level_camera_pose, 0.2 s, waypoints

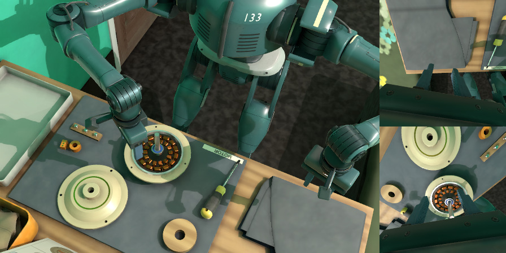R -115 932 556, 0 100 0, -52 0 85, 64. L 346 913 432, 0 100 0, -77 0 64, 40. Base. Camera 1104, 3 83 55, 100 -4 0
R471733389500600500448500585064 L587728358500600500423500564040 B500500500

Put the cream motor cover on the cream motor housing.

R462738382500600500457500590064
